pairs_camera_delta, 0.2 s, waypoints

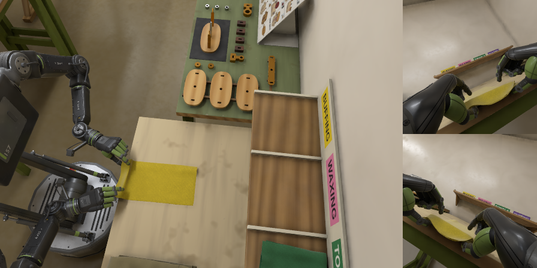R -309 214 1164, 76 -3 65, 58 -41 -71, 17, tips 15 24 124, 15 69 125, 6 43 74, -10 40 66, -21 39 60. L -298 115 1215, 66 71 25, -56 24 79, 18, tips 15 -24 124, 15 -71 125, 6 -43 75, -10 -40 66, -22 -39 60. Base. Camera 1145, -1 -47 -88

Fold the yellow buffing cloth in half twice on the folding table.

R: position x=-7 y=+3 z=+4 grip=-9 thumb thumb_x=+0 thumb_y=+7 thumb_z=+0 index index_x=+0 index_y=-6 index_z=+0 middle middle_x=+1 middle_y=+0 middle_z=+1 ring ring_x=+0 ring_y=+0 ring_z=+0 little little_x=+0 little_y=+0 little_z=+0 | L: position x=-5 y=+0 z=+5 rotation rx=+0.1 ry=+0.4 rz=-0.1 grip=-9 thumb thumb_x=+0 thumb_y=-6 thumb_z=+0 index index_x=+0 index_y=+6 index_z=+0 middle middle_x=+0 middle_y=+0 middle_z=+0 ring ring_x=+1 ring_y=+0 ring_z=+0 little little_x=+1 little_y=+0 little_z=+0
